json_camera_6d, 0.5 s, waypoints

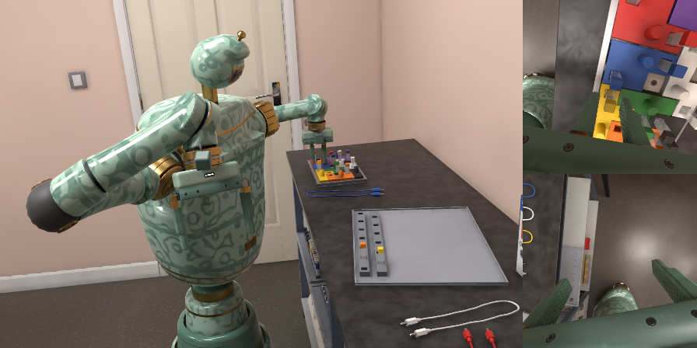R -76 106 938, 19 98 4, -92 20 -33, 110. L 217 -52 2021, 9 94 33, 99 -11 2, 28. Base. Camera 702, -9 -94 -33
{"right": {"position": [-0.076, 0.106, 0.938], "rotation": [0.329, -0.026, -0.944, -0.924, 0.195, -0.328], "gripper": 0.110}, "left": {"position": [0.217, -0.052, 2.021], "rotation": [-0.053, -0.322, 0.945, 0.994, -0.107, 0.020], "gripper": 0.028}, "base": [0.000, 0.000, 0.000]}

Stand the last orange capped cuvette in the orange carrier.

{"right": {"position": [-0.076, 0.106, 0.937], "rotation": [0.329, -0.026, -0.944, -0.924, 0.196, -0.328], "gripper": 0.110}, "left": {"position": [0.266, -0.063, 1.930], "rotation": [0.008, -0.329, 0.944, 0.996, -0.085, -0.038], "gripper": 0.042}, "base": [0.000, 0.000, 0.000]}
